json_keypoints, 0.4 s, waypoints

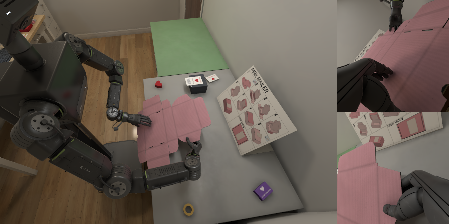R 580 -154 105, -32 89 -32, 86 13 -50, 8, tips 13 29 104, 17 50 105, 3 50 105, -10 51 102, -23 52 92. L 334 22 3, 51 0 -86, -82 31 -49, 81, tips 13 8 103, 18 -88 105, 3 -89 105, -11 -90 102, -24 -88 86. Base. Camera 443 -480 867, 6 56 -83, 99 -14 -3
{"right": {"points": [618.4, -261.0, 143.9, 568.1, -156.0, 112.0, 591.9, -152.5, 98.0], "thumb": [13.3, 29.4, 104.2], "index": [17.5, 50.0, 105.3], "middle": [3.3, 49.6, 105.0], "ring": [-10.1, 50.6, 102.1], "little": [-23.2, 52.5, 92.0]}, "left": {"points": [272.3, 21.7, 106.1, 292.7, 37.2, -21.5, 374.8, 6.0, 27.5], "thumb": [13.3, 7.9, 103.3], "index": [17.7, -88.0, 104.6], "middle": [3.0, -88.6, 105.1], "ring": [-10.5, -90.1, 102.1], "little": [-23.7, -87.9, 85.7]}, "base": [0.0, 0.0, 0.000]}

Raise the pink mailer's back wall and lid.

{"right": {"points": [618.8, -260.6, 143.6, 568.0, -155.6, 111.9, 592.8, -152.0, 97.4], "thumb": [11.6, 28.1, 104.6], "index": [17.5, 49.6, 105.3], "middle": [3.3, 49.6, 105.2], "ring": [-10.1, 50.5, 102.1], "little": [-23.1, 53.2, 92.0]}, "left": {"points": [272.5, 22.7, 116.6, 288.0, 38.5, -11.6, 371.9, 7.2, 34.1], "thumb": [12.6, 5.3, 103.9], "index": [17.7, -89.4, 104.5], "middle": [4.0, -87.7, 106.1]}, "base": [-0.1, 0.2, 0.000]}
